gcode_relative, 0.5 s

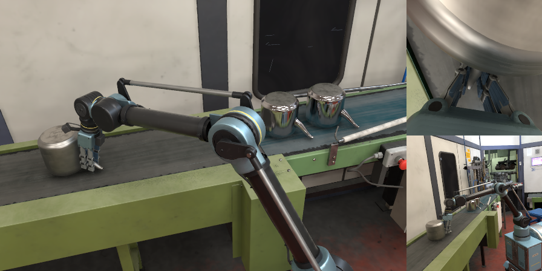R 1127 12 35, 24 8 -97, 30 -95 0, 19. Camera 170 673 843, 47 -69 -55, -85 -53 -6

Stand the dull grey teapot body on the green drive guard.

G91 G1 X0.5 Y0.8 Z28.5 A0.0 B0.0 C0.0 S0.0
